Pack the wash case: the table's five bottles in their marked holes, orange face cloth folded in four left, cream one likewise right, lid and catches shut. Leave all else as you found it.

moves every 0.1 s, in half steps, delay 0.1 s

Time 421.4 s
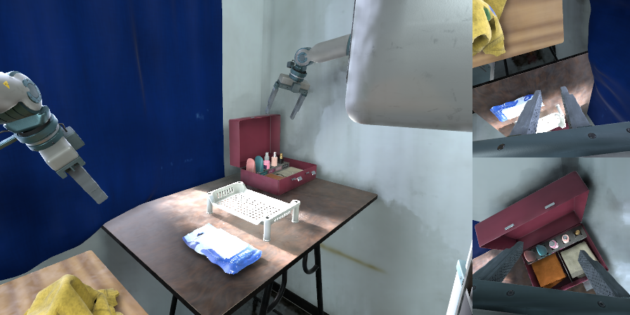C516 R546541571470590532594523524112e632462497 L420566402519584551431474568039e422490285

R459478525522464495500
R459476525522464495505
R457476526522466495500
R455478527520466495504
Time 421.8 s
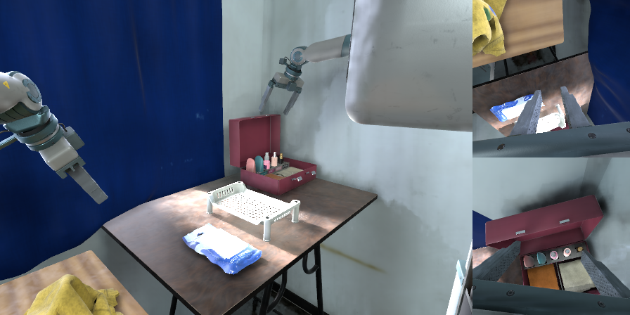C516 R539538575466587536588516545123e629466499 L420566402519584551431474568039e422490285

R448484536520468495500
R440494547519468494500
R431502557517474494500e417550526
R428510563514480496500
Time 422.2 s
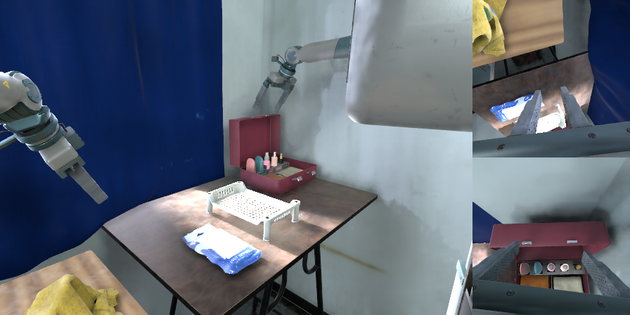C516 R531536581461584538578508562127e623471501 L420566402519584551431474568039e422490285

R431514562510486498500
R440516553508492499500
R453512543505494498500
R467508530505498498500
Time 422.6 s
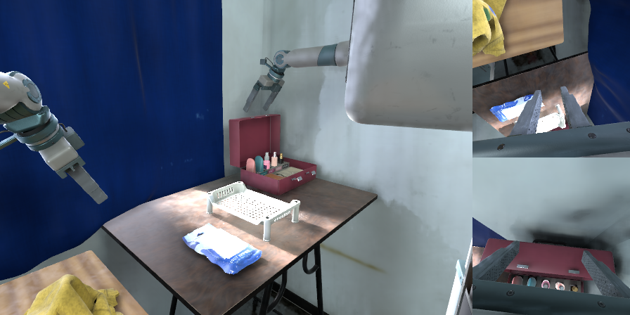C516 R519538592459583539571503570127e608478505 L419566402519584551431474568039e422490285

R481502517
hold
hold
hold
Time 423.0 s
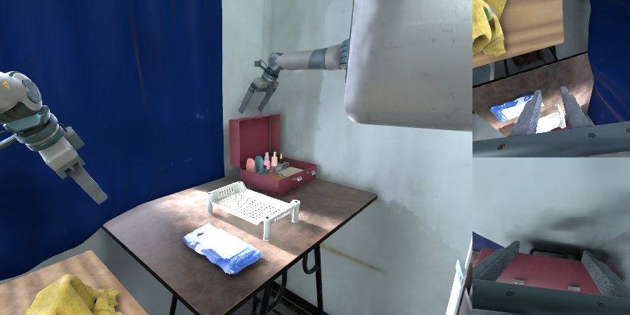C516 R515540596459582540570500571127e601481506 L420566402519584551431474568039e422490285

R501498497
R501498497
R501500497
R501502497
R499506498501498502500
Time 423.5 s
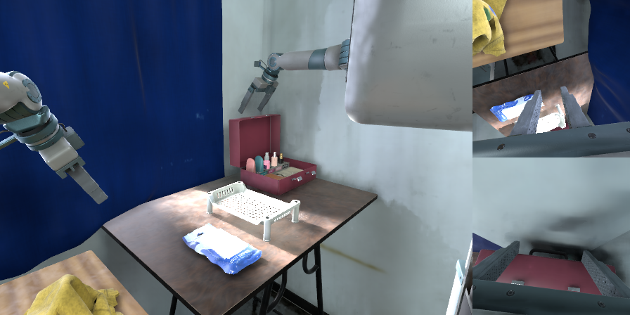C516 R515540596459582540571500571127e601481506 L420566402519584551431474568039e422490285

R499510498
R499510498
R498510496
R497510499502500499500
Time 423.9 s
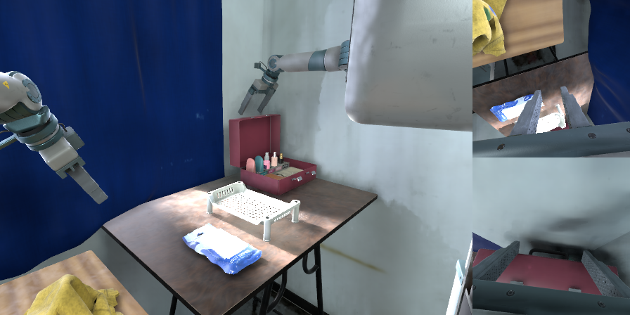C516 R515542596459582540570501571127e601482506 L420566402519584551431474568039e422490285

R497510499
R496512500
R497512499
R497512499499500498500
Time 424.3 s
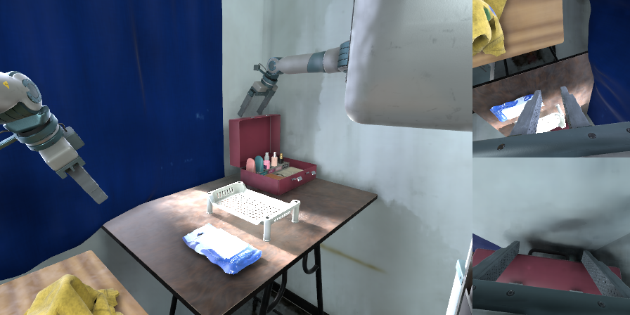C516 R514544597459582540570500571127e600483506 L420566402519584551431474568039e422490285

R499512498
R502510495497500497500
R501496497500500500500
hold
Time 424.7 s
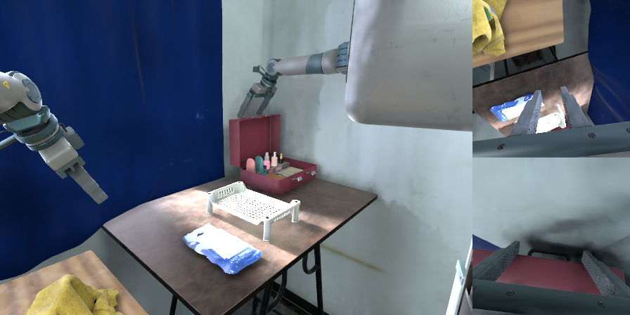C516 R514546597459582540570500571127e598484506 L420566402519584551431474568039e422490285

R501496497
hold
hold
hold
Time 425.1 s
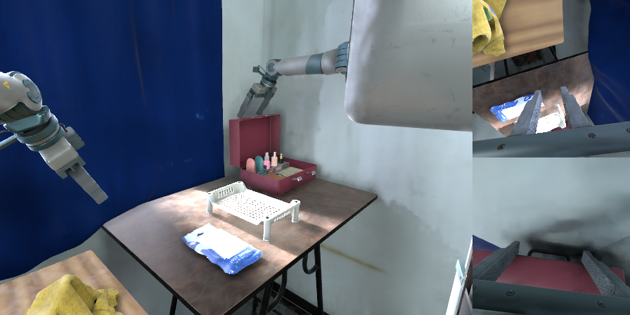C516 R514546597459582540570500571127e598484506 L420566402519584551431474568039e422490285

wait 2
R499494498499500498500
R498494501497500497500
R496494502496500495500
R495498502495502494500
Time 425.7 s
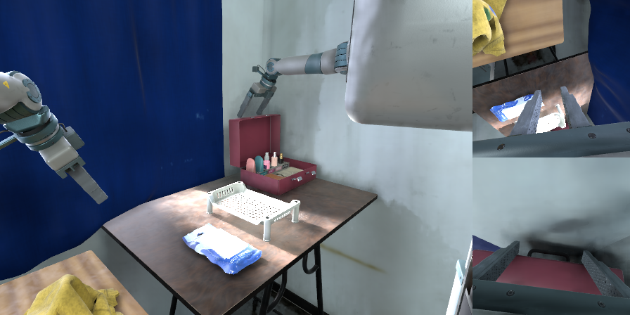C516 R514545597460583539570500572127e597484506 L420566402519584551431474568039e422490285

R494504501494502492500
R496508500492500493500
R498508501492500493500
R500510496492500493500
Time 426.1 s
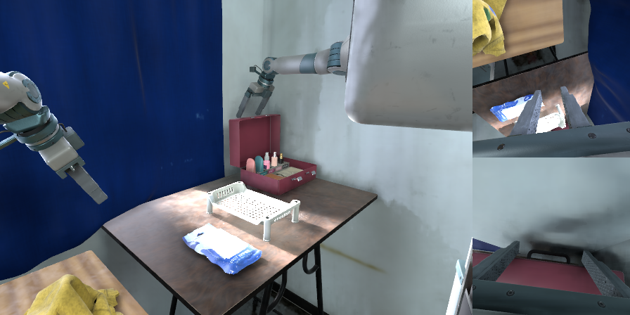C516 R512547598463586536570500571127e592484507 L420566402519584551431474568039e422490285

R503506492494500492500
R508504488495500494500
R511500486496500495500
R513496485
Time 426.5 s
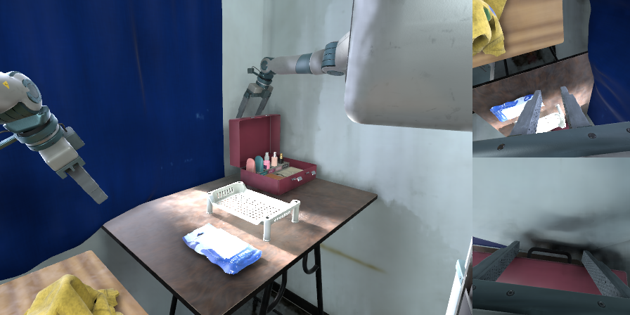C516 R513548598467588533570500571127e587484507 L420566402519584551431474568039e422490285

R515496485497500497500
R515498485497500497500
R515498485496500495500
R513498485496500495500
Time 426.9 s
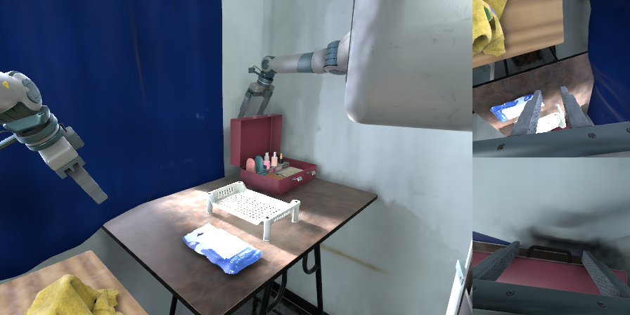C516 R515548596468590531570500571127e589484507 L420566402519584551431474568039e422490285

R513498485496500495500
R513498485496500495500
R514496483495500494500
R512496484495500494500
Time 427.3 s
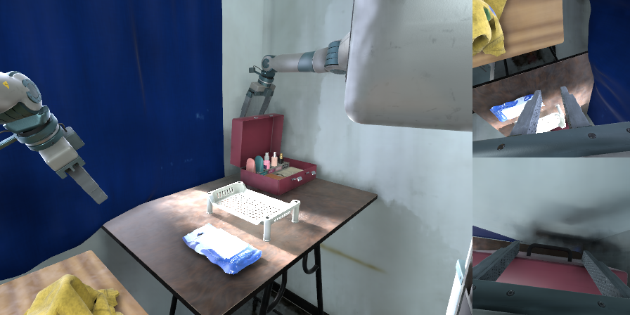C516 R517548594471591529570500571127e590483507 L420566402519584551431474568039e422490285

R513496485493500494500
R511496486
R508496490497500497500
hold
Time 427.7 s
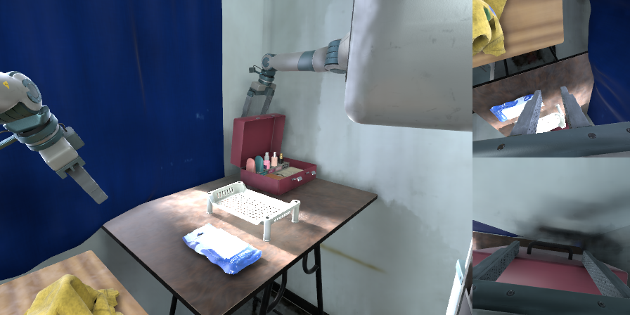C516 R519548592474593526570500571127e590483507 L420566402519584551431474568039e422490285

R504496494
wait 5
R504502494499502498500
R506506493497502497500
R507510490496500495500
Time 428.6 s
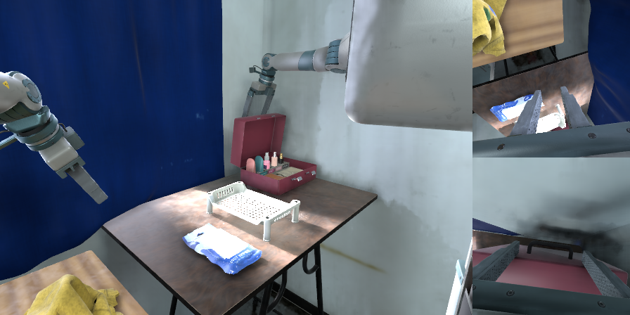C516 R519548592474593525570500571127e590482507 L420566402519584551431474568039e422490285

R507512490496500495500
R505514491496500495500
R505514491
R505512491497500497500
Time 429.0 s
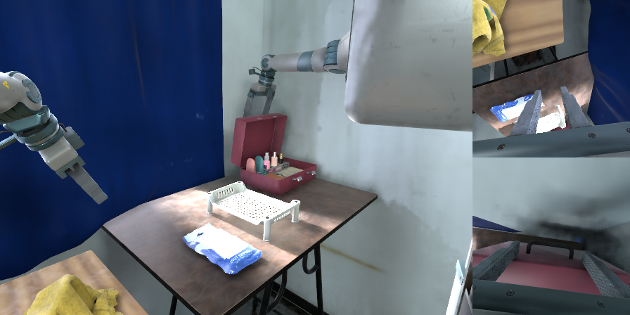C516 R520550591477594523570499571127e588483507 L420566402519584551431474568039e422490285

R505512491497500497500
R503510492
R504512494497500499500
R504512494
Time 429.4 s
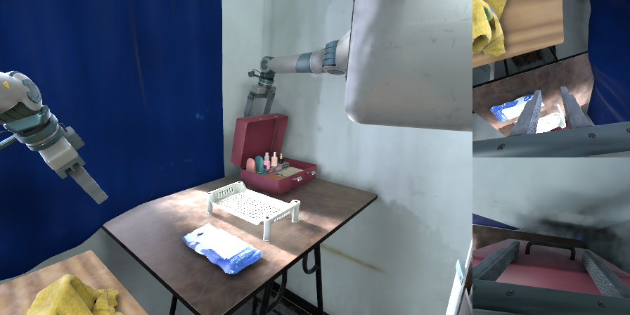C516 R521552590479595522570500571127e587484507 L420566402519584551431474568039e422490285

R504516494499500498500
R505520496
R499498498500500500500
hold
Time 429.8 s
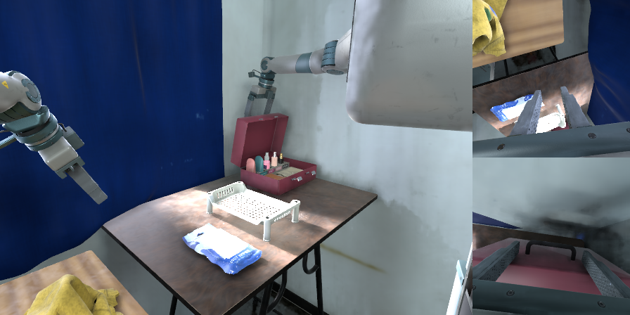C516 R521553590479595521570500571127e586484507 L420566401519584551431474568039e422490285

hold
hold
hold
hold
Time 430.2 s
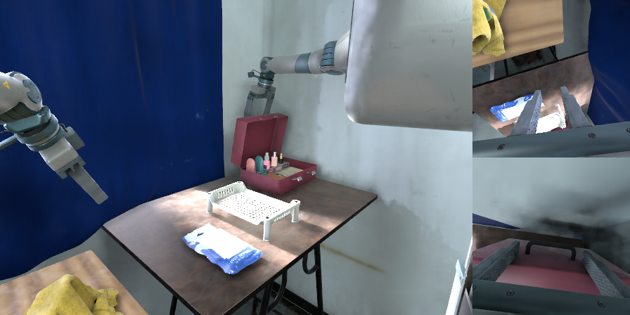C516 R520553590479596521570500571127e586484507 L420566402519584551431474568039e422490285

R504498494
R505496496499500498500
R507494492497500497500
R509492491496500495500
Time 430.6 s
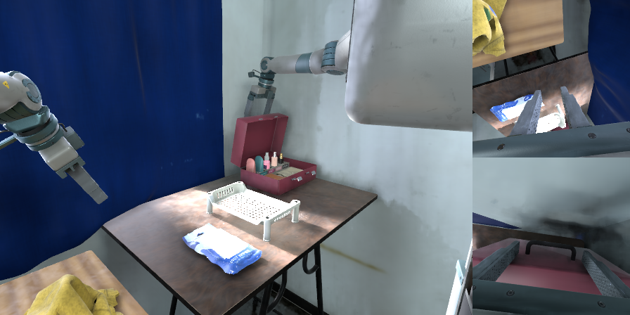C516 R521553590479596521570500571127e586484507 L420566402519584551431474568039e422490285

R511490491495500494500
R510490489492500493500
R510492487491500491500
R508496488491500491500
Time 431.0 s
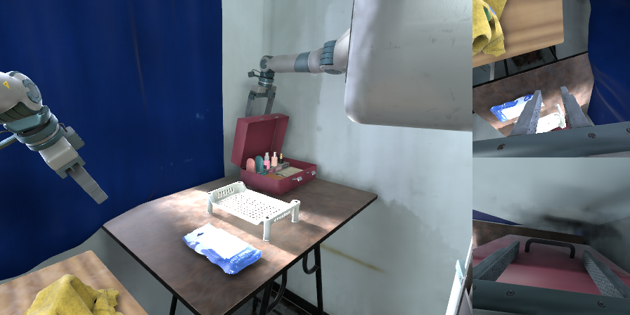C516 R522552589482597518570500571127e585483507 L420566402519584551431474568039e422490285

R508500488491500491500
R507504490492500493500
R503508492495500494500
R504510494
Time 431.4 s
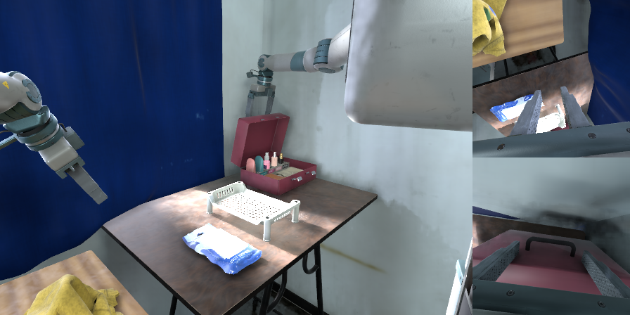C516 R523552588487598513570500571127e579482507 L419566402519584551431474568039e422490285

R501510497
R499510498499500498500
R499512498
R499512498500500500500
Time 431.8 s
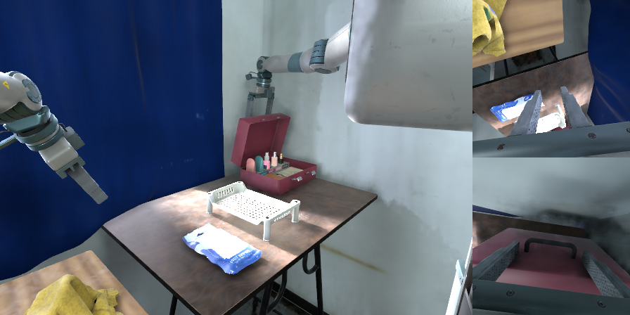C516 R524554588489599511570500571127e576483507 L420566402519584551431474568039e422490285

R497512499503500503500
R496510500505500506500
R498506501508500507500
R498500501509500509500
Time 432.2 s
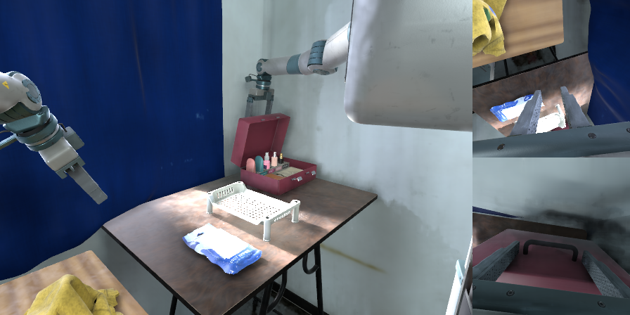C516 R523557588488599512570500572127e575484507 L419566402519584551431474568039e422490285

R498498501511500510500
R497498499509500511500
R497498499509500509500
R497496497508500507500
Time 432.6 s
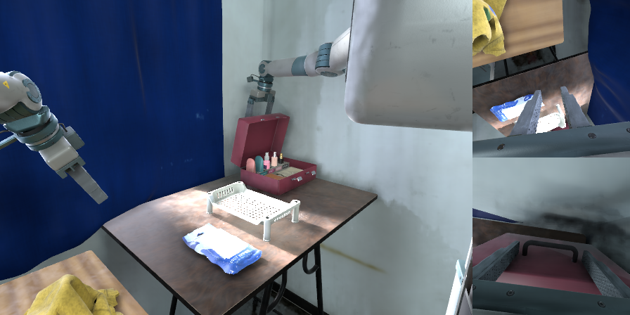C516 R522557589483597517570500571127e582485507 L420566402519584551431474568039e422490285

R497496499507500506500
R499496498504500505500
hold
hold
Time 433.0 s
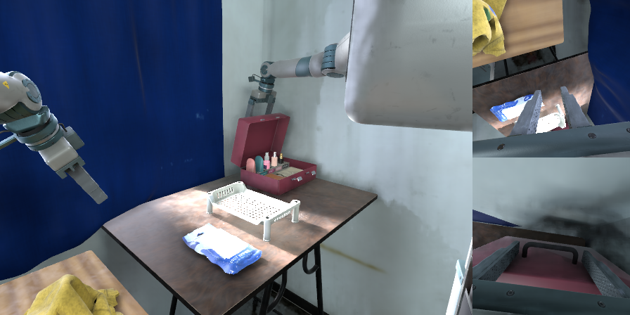C516 R522558589480596521570499571127e587486506 L420566402519584551431474568039e422490285

hold
R502496495500500500495
hold
R502496495500500500495
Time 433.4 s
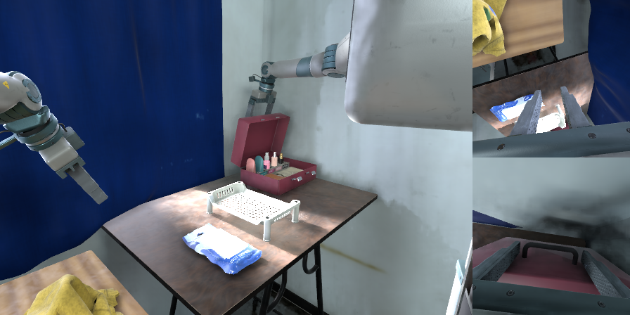C516 R522557590479595521570500571122e587486506 L420566402519584551431474568039e422490285

hold
R501496497501500502495
hold
R501498497500500500495
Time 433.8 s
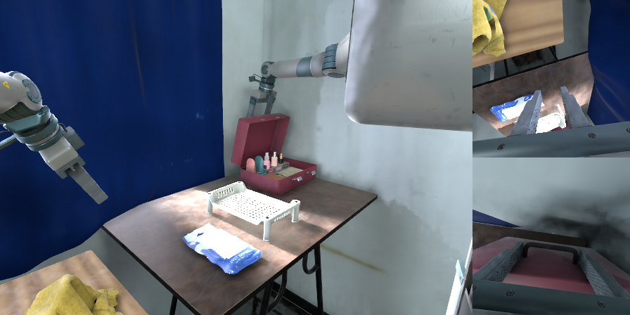C516 R522557589479595521570500571112e587486506 L420566402519584551431474568039e422490285

hold
R503498497500500500495
hold
hold
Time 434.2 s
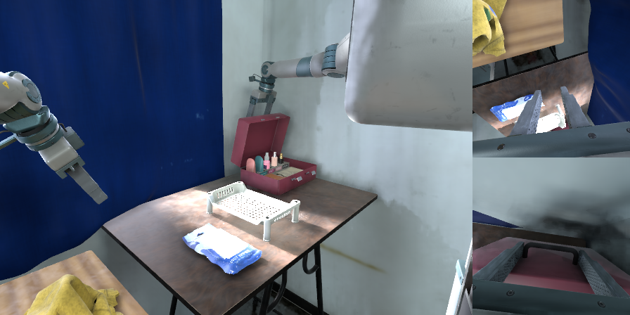C516 R521557589478595521570500571109e587486506 L420566402519584551431474568039e422490285

hold
R507496492502500499500
R514494487503500501500
R520492482505502502500
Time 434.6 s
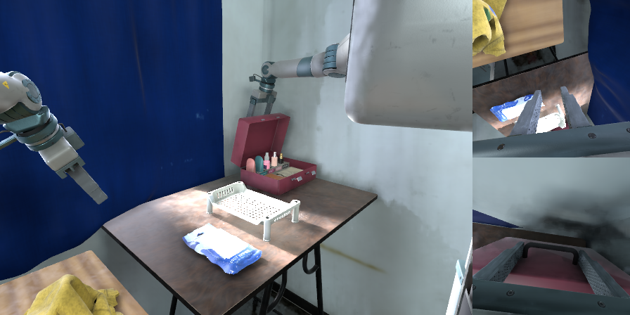C516 R522557589478595521570500571109e588486506 L420566402519584551431474568039e422490285

R527492477506502504500
R531492471507500506500
R534492467507500506500
R534492467507500506500
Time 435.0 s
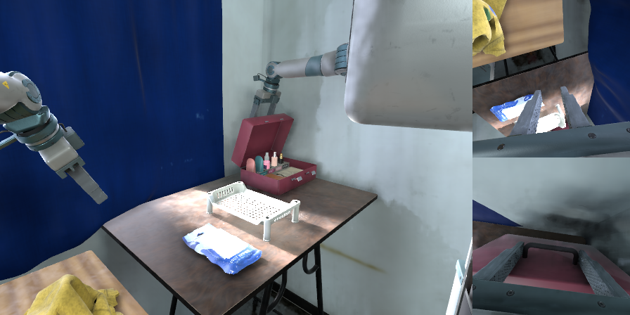C516 R525557586476594524570500571109e598485506 L420566402519584551431474568039e422490285

R535494467507500506500
R535494467507500506500
R536496464507500506500
R536498464507500506500
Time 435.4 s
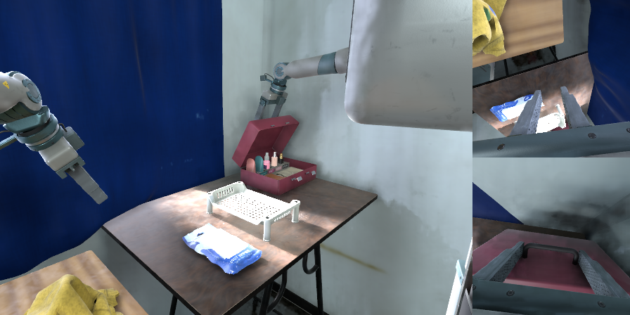C516 R530557581473592527570500571109e610482504 L420566402519584551431474568039e422490285

R536498464508500507500
R536500464508500507500
R536502464507500506500
R536504464507500506500
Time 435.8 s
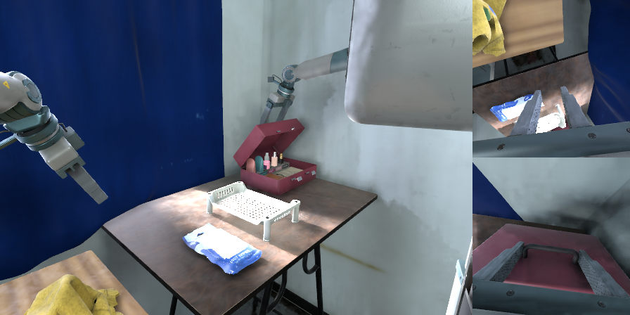C516 R536558575469590531570500571109e621476502 L420566402519584551431474568039e422490285

R535504465507500506500
R535506465507500506500
R535506465507500506500
R533508466507500506500
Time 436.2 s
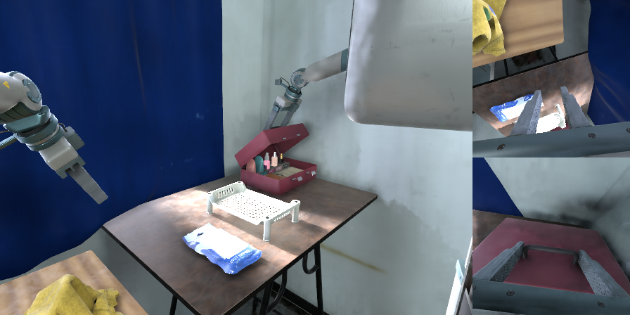C516 R541561570466587534570500571109e628470499 L420566402519584551431474568039e422490285

R531510466507500506500
R531514466507500506500
R532516468
R530518469503500503500
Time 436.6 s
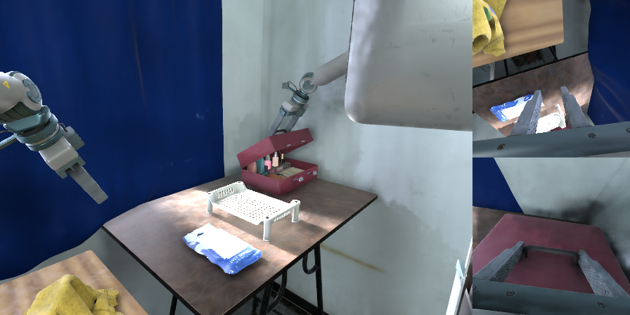C516 R546563566463585537571500571109e632464497 L420566402519584551431474568039e422490285

R530520469503500503500
R528522470
R528524470503500503500
R528526470
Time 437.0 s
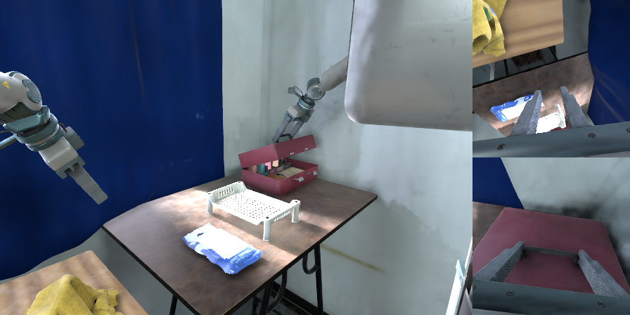C516 R550568561461583539570500571109e634462496 L420566402519584551431474568039e422490285

R528528470503500501500
R523526474503500501500
R521524478503500501500
R518518481
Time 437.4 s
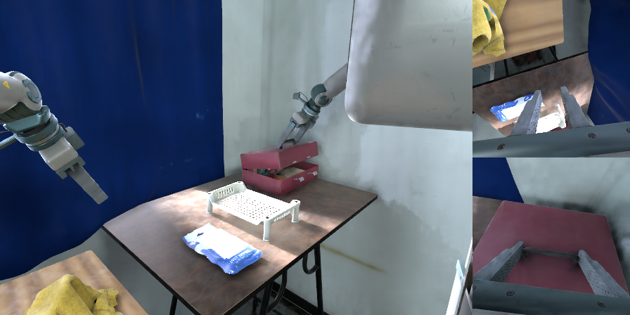C516 R554573558460582540570500571109e635461496 L420566402519584551431474568039e422490285

R512512484
R510506487500500500500
hold
hold
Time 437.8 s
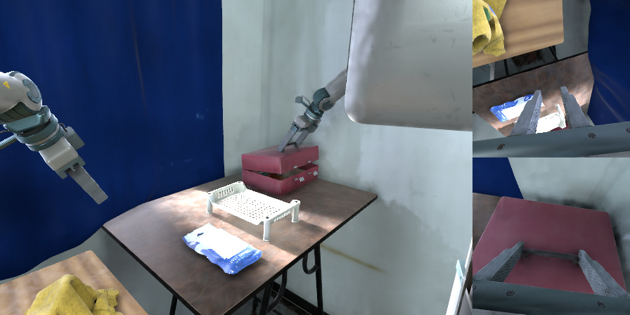C516 R555576556459582541570500571109e635462496 L420566402519584551431474568039e422490285

hold
hold
R503496492
R503498492
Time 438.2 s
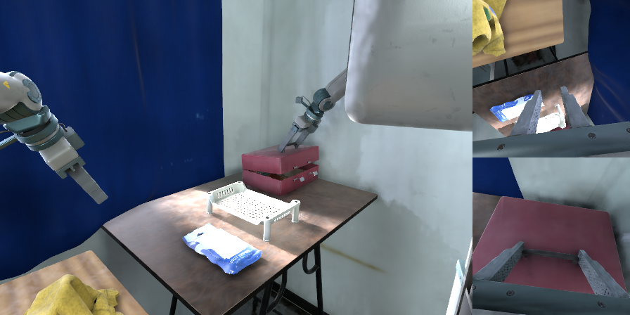C516 R556576556459582540570500571109e635462496 L420566402519584551431474568039e422490285

R504502489
R504504489
R504506489
R504506489
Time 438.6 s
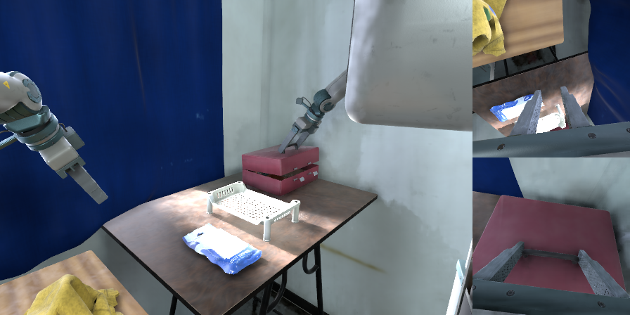C516 R556578556459582540570500571109e635462496 L420566402519584551431474568039e422490285

R504504489
R504504489
R504502489
R504502489
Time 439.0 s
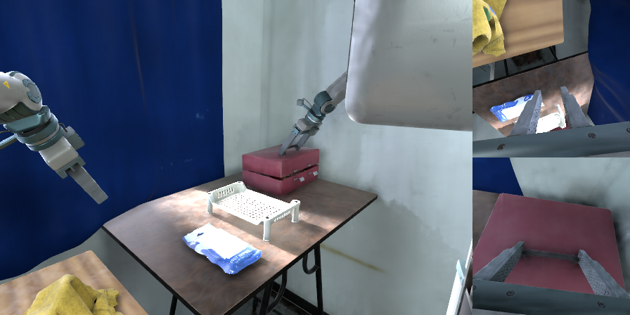C516 R557579555459582540570500571109e635463496 L420566402519584551431474568039e422490285

R502502490
R502502490
R502502490
R502502490
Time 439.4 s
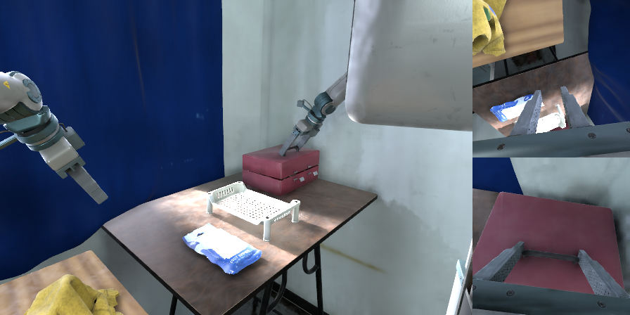C516 R557580555459582541570500571109e635463496 L420566402519584551431474568039e422490285

R502502490
R502502490
R502500490
R502500490
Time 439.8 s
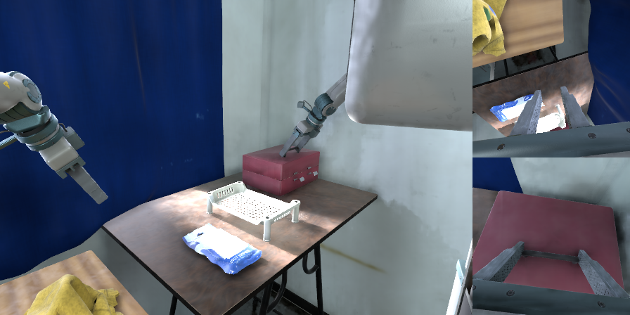C516 R557581555459582541570500571109e635463496 L420566402519584551431474568039e422490285

R502500490
hold
hold
hold
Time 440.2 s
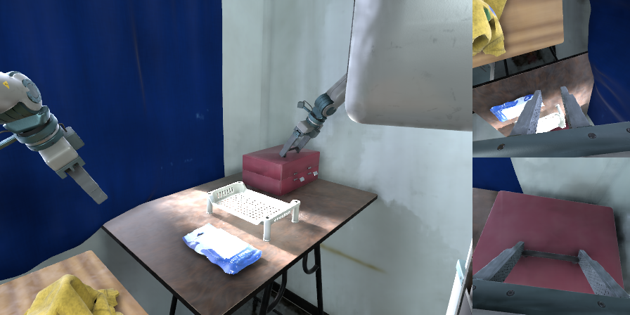C516 R557581555459582541570500571109e635463496 L420566402519584551431474568039e422490285

R502498495500500500500
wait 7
R503498497500500500515
hold
hold
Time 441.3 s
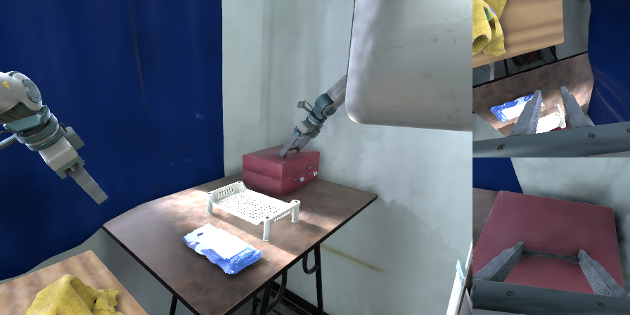C516 R557581555459582541570500571113e635463496 L420566402519584551431474568039e422490285

hold
hold
hold
R499494494
R505488487
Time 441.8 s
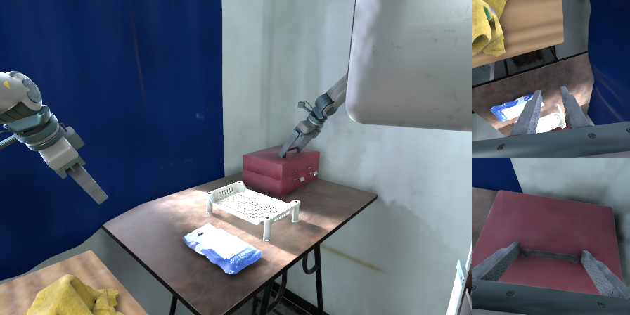C516 R558581555459582541570500571124e635464496 L420566402519584551431474568039e422490285

R514476478502500499503
R525464469499500498500
R535456460498500496494
R547462448495500494500
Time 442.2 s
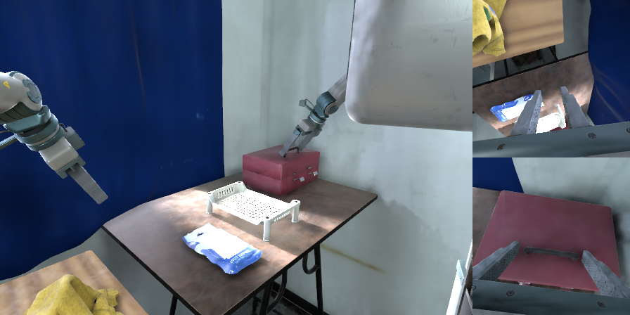C516 R559578552459582541570500571127e637460495 L420566402519584551431474568039e422490285

R556474440491500491492
R565490434488498488500
R566506431486498489495
R563524435486498489500
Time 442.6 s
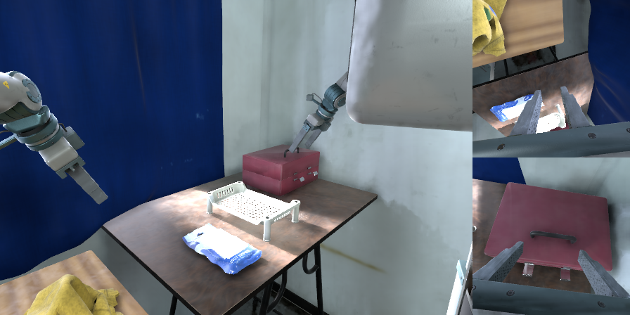C516 R567574544463585538570499571111e640451492 L420566402519584551431474568039e422490285

R554542441489500490500
R544560452492500493500
R534574463496500495496
R528580470497500497500
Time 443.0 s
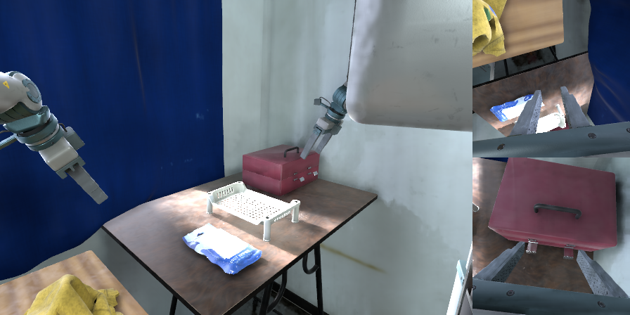C516 R576579535468589532570500571106e641449491 L420566402519584551431474568039e422490285

R525582473498500496500
R523576474498500496500
R521566478
R516552482499500498500
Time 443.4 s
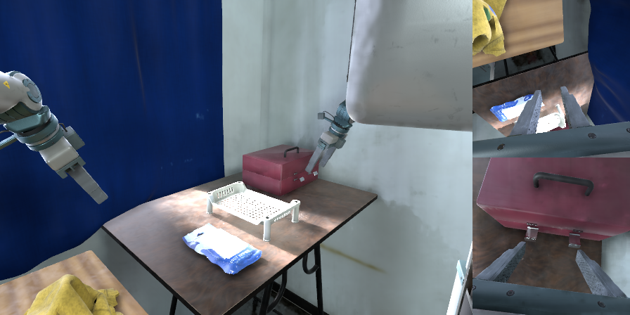C516 R581593531469590530570500572102e640458493 L420566402519584551431474568039e422490285

R513538485499500498503
R508522490
R506510493500500500496
R502502495500500500500
